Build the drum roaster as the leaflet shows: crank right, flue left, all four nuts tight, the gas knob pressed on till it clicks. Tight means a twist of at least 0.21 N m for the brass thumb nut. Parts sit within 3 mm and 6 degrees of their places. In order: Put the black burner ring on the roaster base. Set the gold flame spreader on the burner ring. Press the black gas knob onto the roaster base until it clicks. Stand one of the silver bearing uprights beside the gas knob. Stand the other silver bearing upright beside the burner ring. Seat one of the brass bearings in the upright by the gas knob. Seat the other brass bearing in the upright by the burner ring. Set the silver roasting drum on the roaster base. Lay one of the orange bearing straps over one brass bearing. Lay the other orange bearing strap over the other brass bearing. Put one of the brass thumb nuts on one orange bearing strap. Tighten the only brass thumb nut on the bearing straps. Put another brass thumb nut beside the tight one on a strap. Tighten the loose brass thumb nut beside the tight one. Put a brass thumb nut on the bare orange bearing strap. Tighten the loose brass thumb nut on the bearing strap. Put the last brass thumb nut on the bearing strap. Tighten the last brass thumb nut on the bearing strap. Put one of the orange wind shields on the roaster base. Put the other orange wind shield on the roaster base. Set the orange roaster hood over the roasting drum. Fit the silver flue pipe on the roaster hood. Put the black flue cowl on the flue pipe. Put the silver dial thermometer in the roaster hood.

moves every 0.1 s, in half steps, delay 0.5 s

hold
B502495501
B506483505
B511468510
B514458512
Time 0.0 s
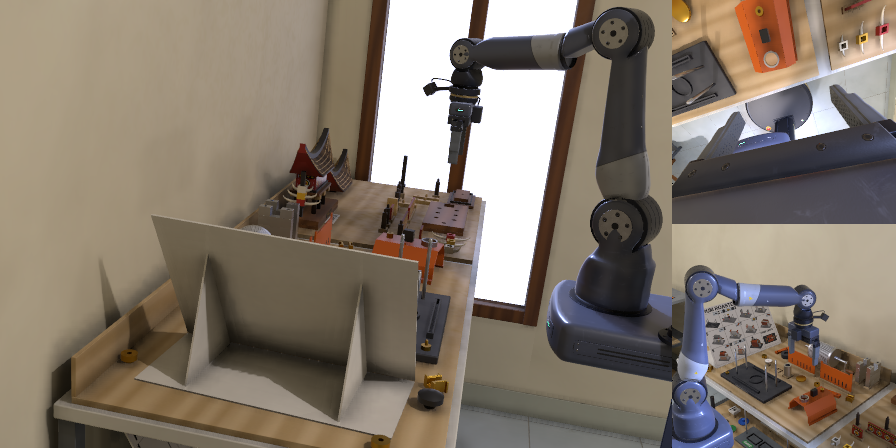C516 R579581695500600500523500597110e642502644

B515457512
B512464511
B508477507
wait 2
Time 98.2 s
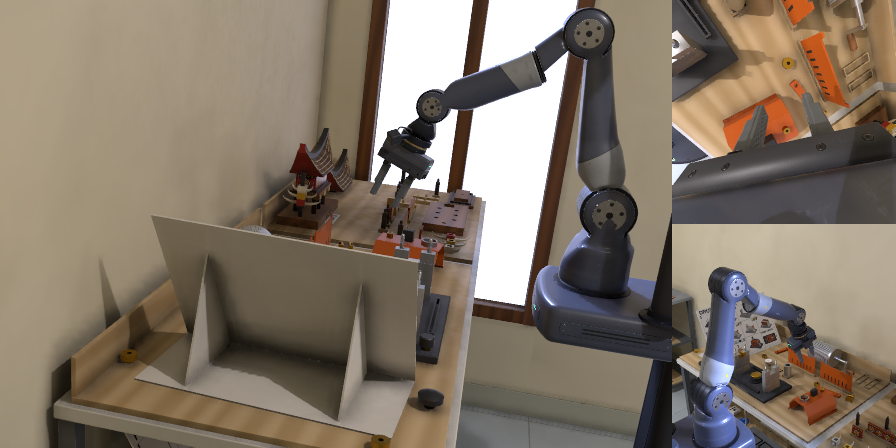C516 R537605681466594503418469548045e626505663

R476544573485560490500
R479566550488556490500
R483586530489550491500
R484598513494530495500
R486598501
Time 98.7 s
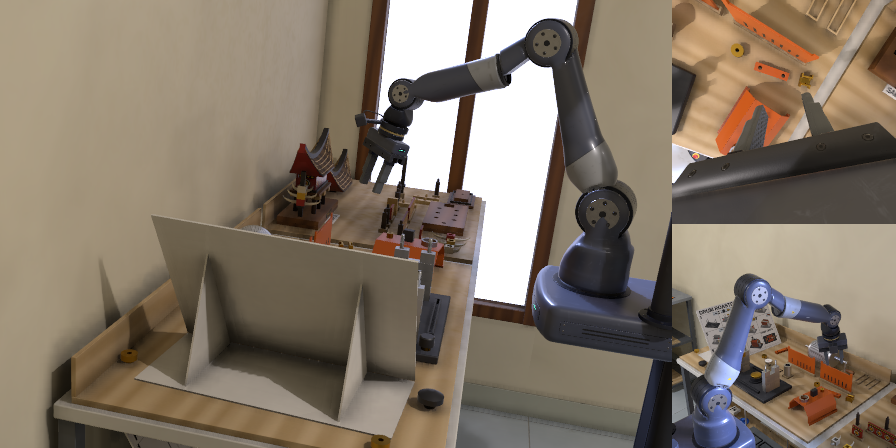C516 R530606709476597500454488588045e612514677

R488584498
R490562500
R494534501
R500510500
hold
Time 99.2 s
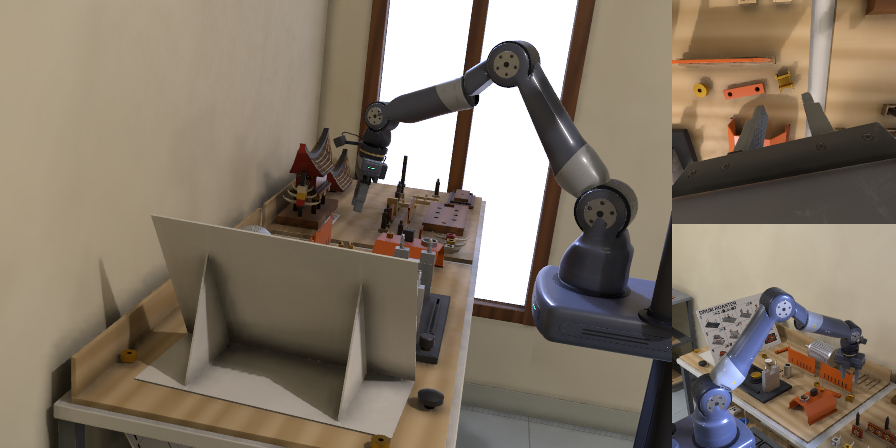C516 R525629719484599498493500600045e597528686

hold
hold
hold
hold
R503498497
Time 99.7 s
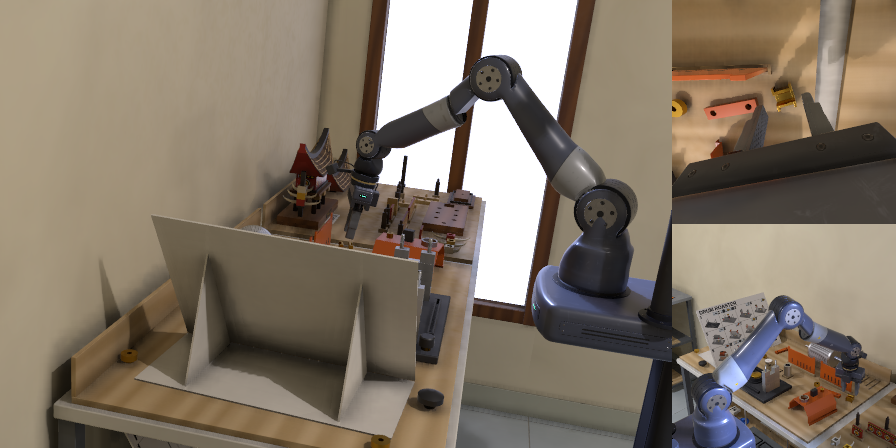C516 R523640719483599499492500600045e593532687

hold
R503498500
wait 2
R499512502
R497526503
R497532503499498502500
R496528502
R497526500500500500500
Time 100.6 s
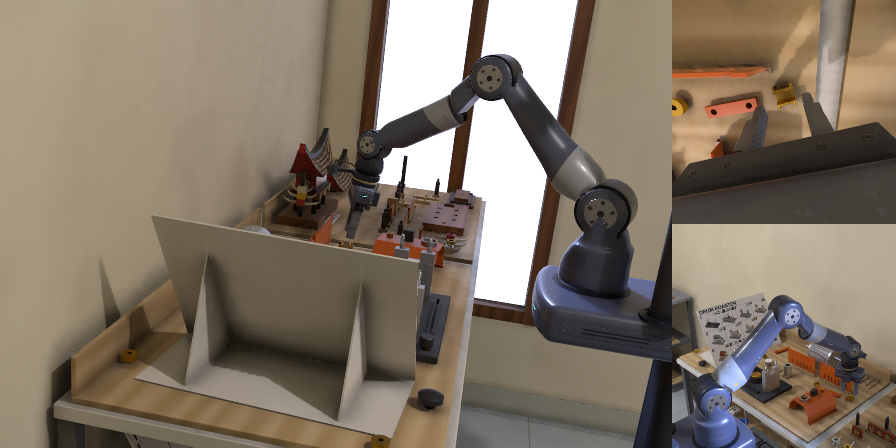C516 R523640719483599499492500600045e594532687

R497524497
R498512499
hold
R503498500
R503500500500500500471
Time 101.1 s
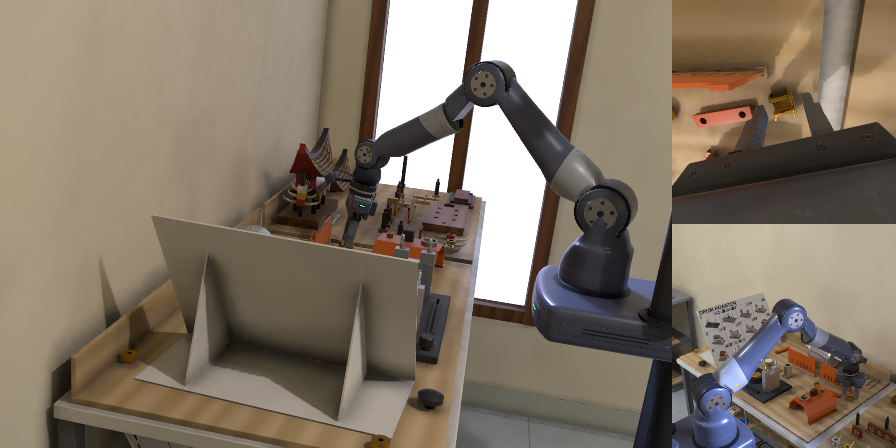C516 R522648719483599498492500600045e590537689

hold
hold
hold
hold
hold
hold
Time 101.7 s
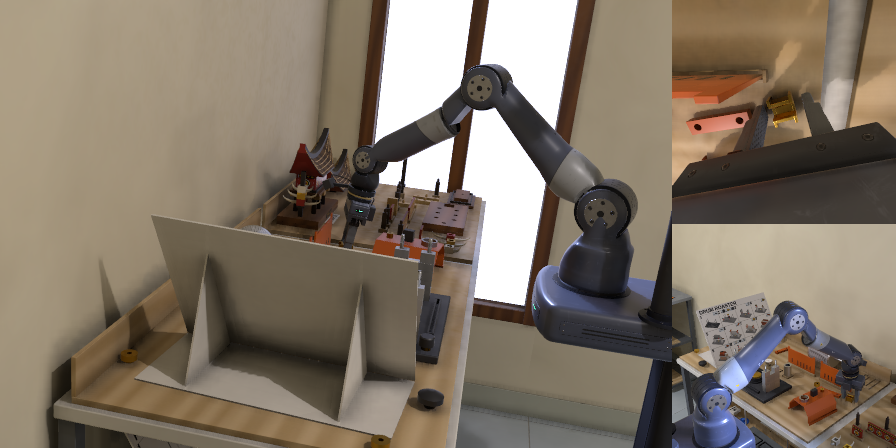C516 R521650719483599498492500600038e589538689

hold
R501472496
R503444490
R513424475500504500500
R523420457500506500500
R531428437500506500500
R537442424500508500500
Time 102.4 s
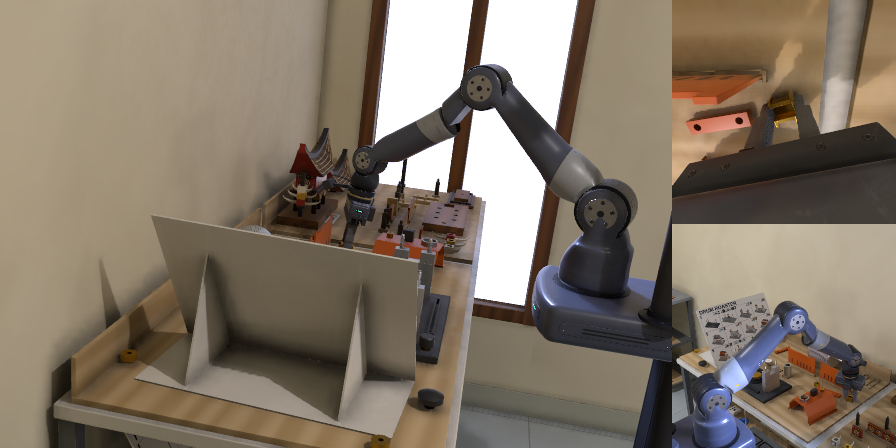C516 R521648719483599498492500600027e590537689

R538454417500508500500
R540458414500506500500
R542460415498506499500
R542458415498508499500
R542458415500508500500
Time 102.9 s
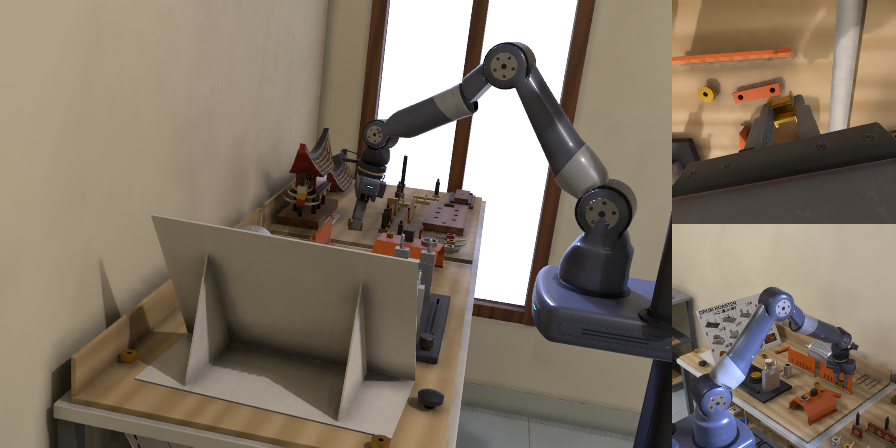C516 R527629706483598500497500600027e601522678

R542456412500508500500
R542456412498508499500
R538456417498506499500
R537456419497506500500
R535460417497508500500
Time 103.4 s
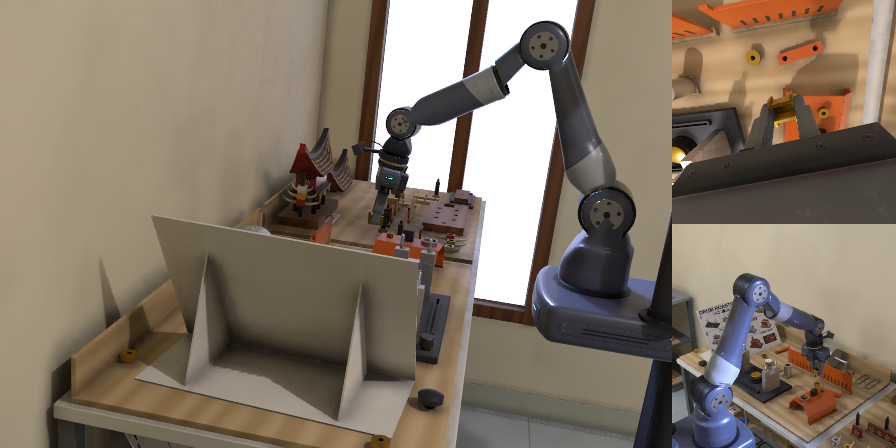C516 R538618682483598501504499600027e615510665

R539466413500508500500
R540478411500508500500
R534516424498508499500
R525556448498508499500
R512568473
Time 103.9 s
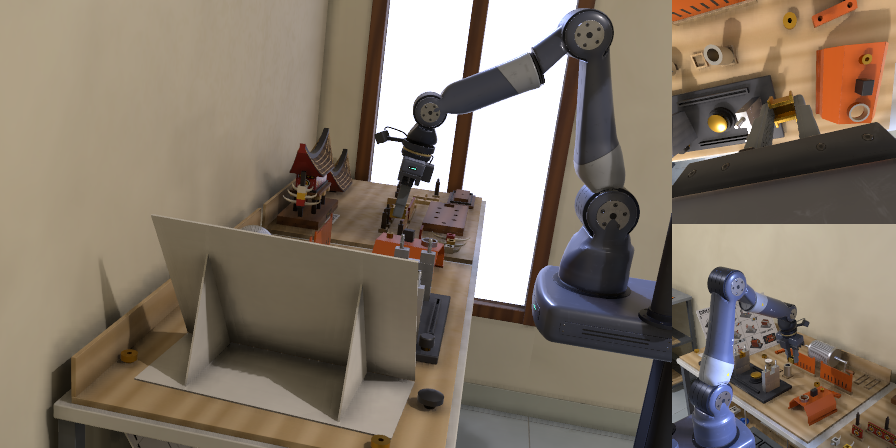C516 R549606658483598502512500599027e631503655

R505556491
R502530501
R502508501
hold
hold
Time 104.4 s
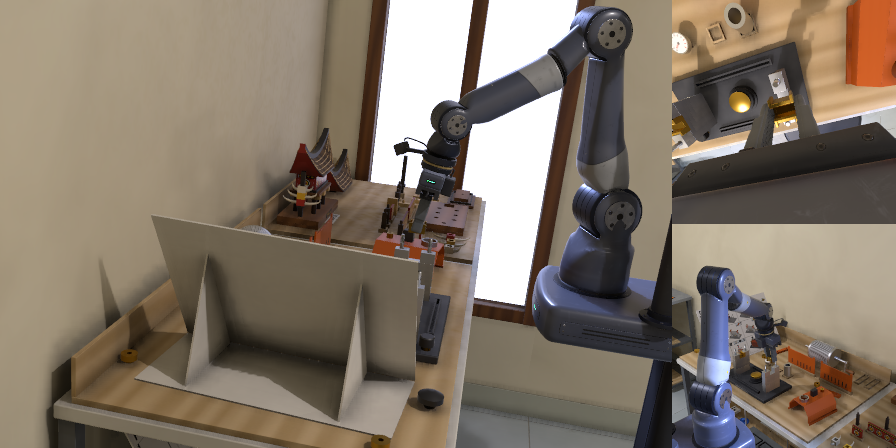C516 R556613641483599504518500598027e632503651

hold
hold
R500498503
R499500504
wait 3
R501498498
R501500498
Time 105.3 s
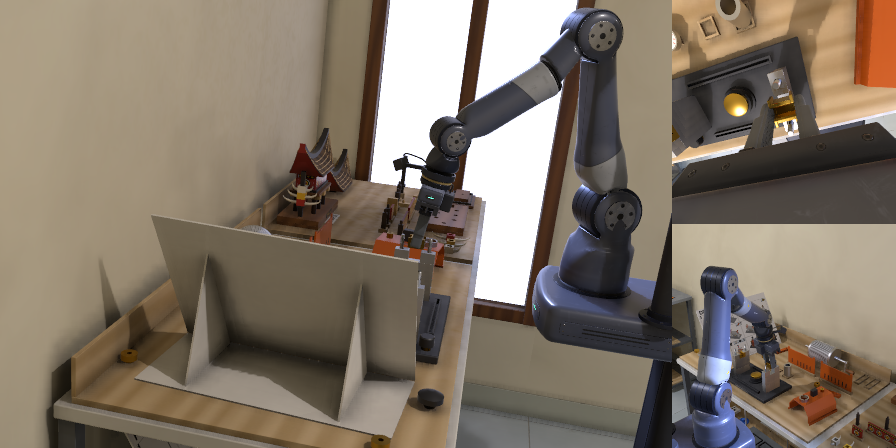C516 R556618641483599503518500598027e629504650

R501504498
R500506500
R502508501
R502510501
R502512501
R502512501
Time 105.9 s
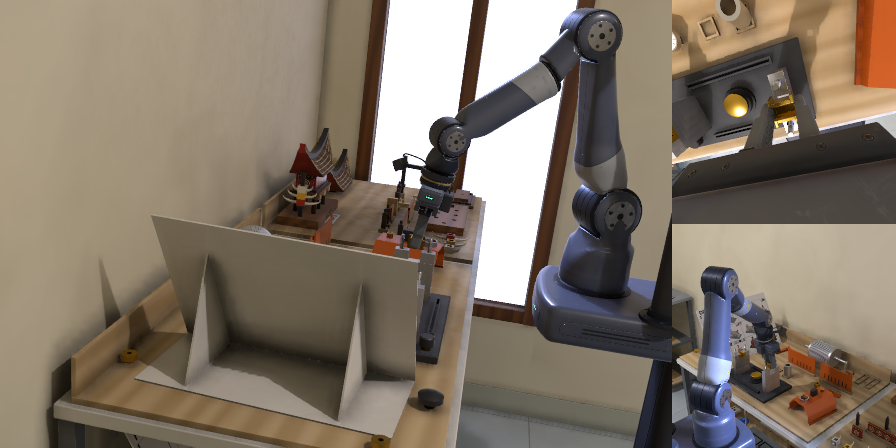C516 R556618641483599503518500598027e628504650

R502510501
R502510501
R502510501
R500510503
R500510503
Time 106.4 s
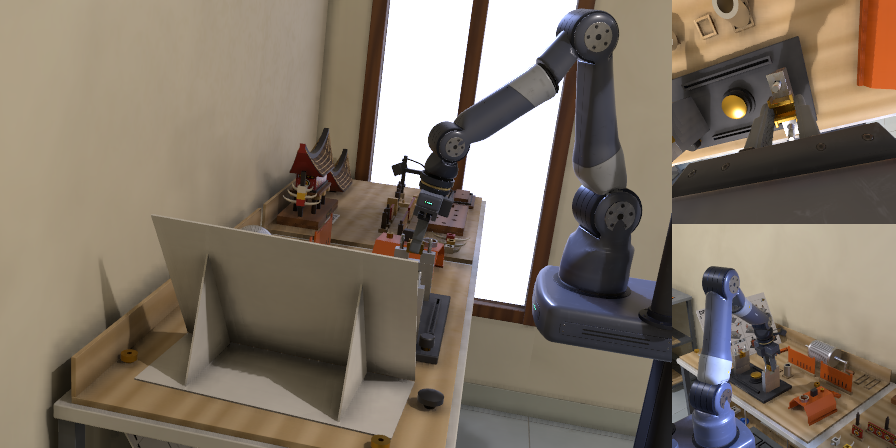C516 R556621641483599503518500598027e626505650

R502510501
R502506501
hold
hold
R502498501
